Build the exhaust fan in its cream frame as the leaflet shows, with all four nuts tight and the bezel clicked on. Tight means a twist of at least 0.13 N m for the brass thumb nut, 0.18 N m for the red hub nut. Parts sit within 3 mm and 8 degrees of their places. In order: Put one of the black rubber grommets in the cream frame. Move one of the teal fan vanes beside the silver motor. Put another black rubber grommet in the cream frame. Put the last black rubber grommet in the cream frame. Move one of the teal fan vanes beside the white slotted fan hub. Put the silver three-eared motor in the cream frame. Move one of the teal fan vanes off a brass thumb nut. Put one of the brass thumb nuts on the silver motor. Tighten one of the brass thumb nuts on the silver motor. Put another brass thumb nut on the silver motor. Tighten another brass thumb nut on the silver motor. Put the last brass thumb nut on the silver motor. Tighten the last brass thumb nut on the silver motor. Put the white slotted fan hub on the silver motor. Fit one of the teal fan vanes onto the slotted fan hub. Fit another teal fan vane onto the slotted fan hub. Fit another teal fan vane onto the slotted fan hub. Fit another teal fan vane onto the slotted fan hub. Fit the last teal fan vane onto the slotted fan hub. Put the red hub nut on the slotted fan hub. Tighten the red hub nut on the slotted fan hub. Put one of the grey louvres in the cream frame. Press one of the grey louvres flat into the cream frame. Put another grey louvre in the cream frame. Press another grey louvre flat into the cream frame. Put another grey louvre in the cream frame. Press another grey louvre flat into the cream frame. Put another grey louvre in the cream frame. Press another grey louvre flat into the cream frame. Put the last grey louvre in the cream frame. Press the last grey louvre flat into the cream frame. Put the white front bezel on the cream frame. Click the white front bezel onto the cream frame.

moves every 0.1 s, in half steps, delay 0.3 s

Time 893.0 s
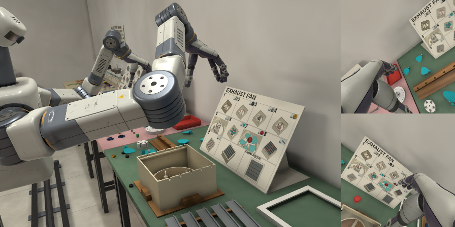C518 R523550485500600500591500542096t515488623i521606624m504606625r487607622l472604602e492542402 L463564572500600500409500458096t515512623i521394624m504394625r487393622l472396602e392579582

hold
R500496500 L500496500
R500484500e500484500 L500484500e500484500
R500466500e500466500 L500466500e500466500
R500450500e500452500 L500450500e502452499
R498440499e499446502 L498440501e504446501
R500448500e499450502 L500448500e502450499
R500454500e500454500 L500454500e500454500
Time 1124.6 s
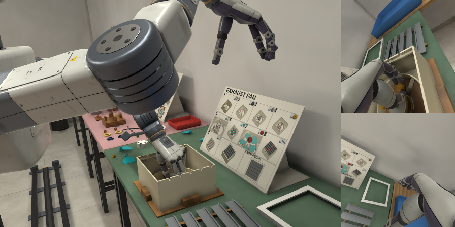C518 R539525422500600500598500519096t515488623i521606624m504606625r487607622l472604602e488517348 L492624465507600502426504567023t515472624i524434625m506433625r490459560l478460554e434550550

L503500495512384497500r500500502e565570399
L501500496515386496500
L501500496514416496500
L499500496508458500500
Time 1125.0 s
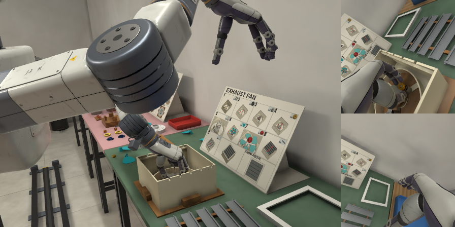C518 R539525422500600500598500519096t515488623i521606624m504606625r487607622l472604602e489516348 L492624465503600506400503499022t516472624i524435625m506434625r490460565l479461559e438566541

hold
hold
hold
Lt499496500i500504500m500504500
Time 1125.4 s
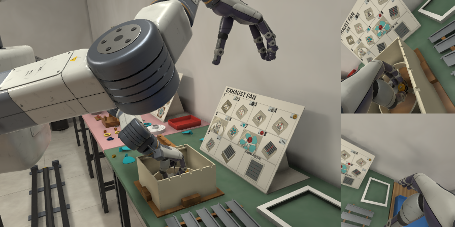C518 R539525421500600500598500519096t515488623i521606624m504606625r487607622l472604602e489516348 L492624465499599514416507446022t516472624i524435625m506434625r490460566l479461559e447575524

hold
Lt500496500i500504500m500504500
Lt500496500i500504500m500504500
Li500504500m500504500
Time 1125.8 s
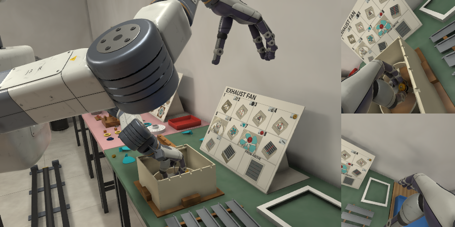C518 R539525422500600500598500519096t515488623i521606624m504606625r487607622l472604602e489516348 L492624465499599514416507446021t515471624i524435625m506435625r490460566l479461559e447575524

Lt500501500i499500500m500504500
Li500499500m500504500
Lt500497500i500502500m500500499
L498500501500508500500t501490498i499505499m500502499r500500498l500500499
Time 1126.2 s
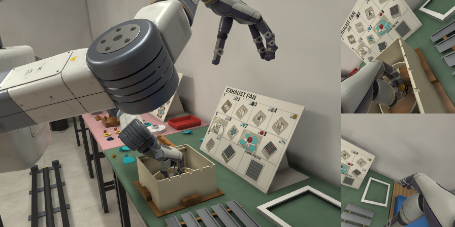C518 R539525422500600500598500519096t515488623i521606624m504606625r487607622l472604602e489516348 L492624465499599514416507446013t515467625i524440625m506441625r490460566l479461559e447575524

L498500501496528501500t501488497i499506498m500503498r500500497l501500497e491480529
L499500502494552500500t501490497m500504498
L499500502490578501500t501490497i499507498m500505498r500500497l501500497
L499500502488596503500r500500497l500500497e448442594
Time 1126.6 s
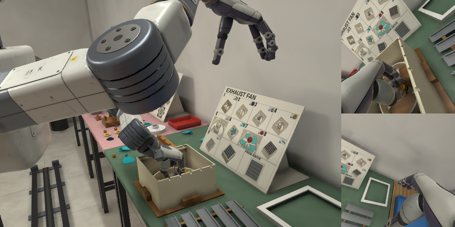C518 R539525421500600500598500519096t515488623i521606624m504606625r487607622l472604602e489516348 L492624465499599514414507449011t515466625i524440626m506442625r490460565l479461559e447575524

L499500502490606503500t501489497
L498500501494606502500t501487496i499508497r500500497l500500498
L496500499496608501500t501486495i498509497m499505498l500499498e465428557
L496500499498606501500r500499497l500499498
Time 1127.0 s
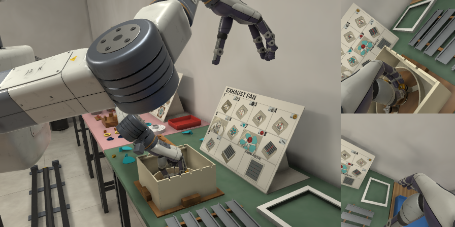C518 R539525422500600500598500519096t515488623i521606624m504606625r487607622l472604602e489516348 L492624465503600508400504499010t515466624i524440626m506443624r490460561l479461555e440567538

L496500499501598496500t502486495i498510497m500507497l500499498
L495500497504590493500i498511496e527410501
L495500497508578490500r499499499l500499499
L493500498507566488500
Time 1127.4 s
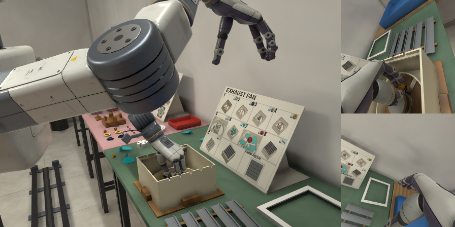C518 R539525422500600500598500519096t515488623i521606624m504606625r487607622l472604602e489516348 L492624465507600503424503565009t514464624i524439626m505443625r491459558l479460553e434553549

L493500498507558488500
L494500500509552487500t504485496r500499499l500499499e523462484
L494500500508538492500
hold
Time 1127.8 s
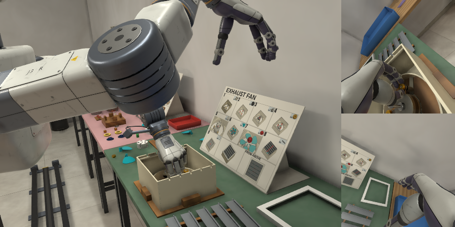C518 R539525421500600500598500519096t515488623i521606624m504606625r487607622l472604602e489516348 L492624465516599502465504594009t513465624i524440625m506443624r490458557l478459551e440537548

Lt503485495m500503499r500499499
hold
hold
L496504499499492504500t502491497i499507498m500502499e497506503
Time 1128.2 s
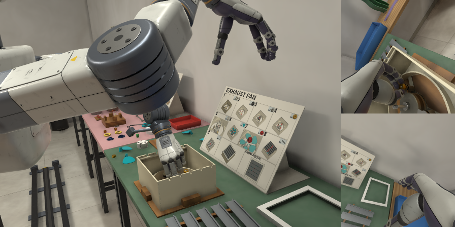C518 R539525421500600500598500519096t515488623i521606624m504606625r487607622l472604602e489516348 L493624465522597502485502599007t514465624i524440625m506445624r490458556l478458551e442533546

L496504499498482507500t501499500i500501500m500501500
Re500502500 L496504499494464510500t500502500i500498500m500498500e491514506
L496504499493452514500t501504500i500496500m500496500
L498504499491444515500t501506500i500494500m500493501r500501502l500501501
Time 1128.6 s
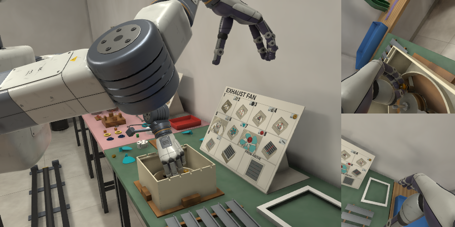C518 R539525421500600500598500519096t515488623i521606624m504606625r487607622l472604602e489516348 L493624465521598502482502598008t514465624i524440626m506445624r490457556l478458550e442533546

L498504499491440515500t502506500i500496500m500491501r500503503l500501503
L498504501493426512500t501503500i500499500m500491502r500502506l501503504
L502502501494414510500m500493501r500501504l501502505
L504500501495402503500m500498501l500501503e484584488
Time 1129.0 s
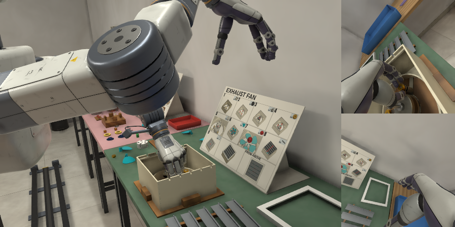C518 R539525422500600500598500519096t515488623i521606624m504606625r487607622l472604602e489517348 L492624465513599502453504588018t514470625i524435626m506440624r490458557l478459551e439538548

L504498499498394501500m500501500r500499504l500500502
L503500495501386498500m500503500l500500502e533576444
L503500495506384498500
L503500495510384497500r500500502l501500502
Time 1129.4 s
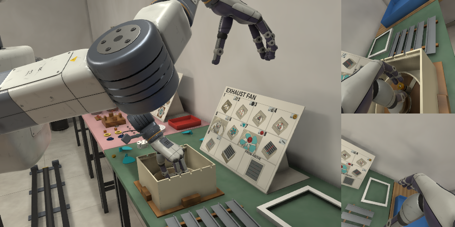C518 R539525422500600500598500519096t515488623i521606624m504606625r487607622l472604602e489517348 L492624465505600503412503548024t515472624i524435626m506432625r490459561l478461556e434554549

L503500495514386496500r500501501e564568386
L501500496514412496500l501500502
L499498496510452499500r500501501l500500501
L498500499504484501500
